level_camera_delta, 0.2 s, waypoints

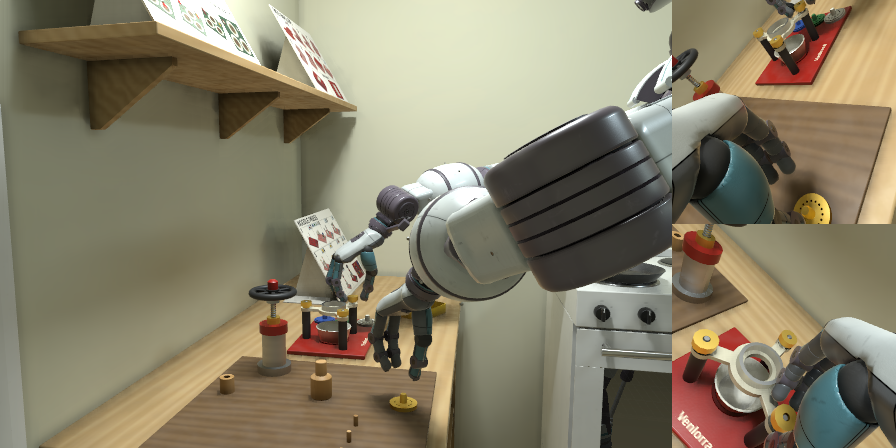R 42 342 1367, 1 100 1, -100 1 -6, 32, tips 21 32 153, 33 84 155, 9 84 154. L 118 370 963, -1 100 -1, 59 0 -81, 40, tips 21 -28 153, 34 -88 154, 9 -88 154. Base. Camera 457, 0 12 99, 100 1 0

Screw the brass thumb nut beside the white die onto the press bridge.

R499499501498472500501t500500500i500500500m500500500 L500501500t500500500i500501500m500500500 B500500500
